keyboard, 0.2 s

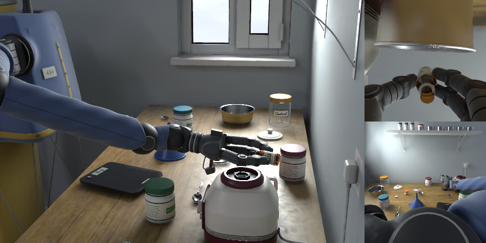R 212 478 1170, 94 12 -31, 31 0 95, 22, tips 0 -24 176, 15 21 177, -15 21 178. Base. Camera 618, -1 30 95, 100 2 0

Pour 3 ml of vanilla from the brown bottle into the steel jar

> r1 k1 l2 x15
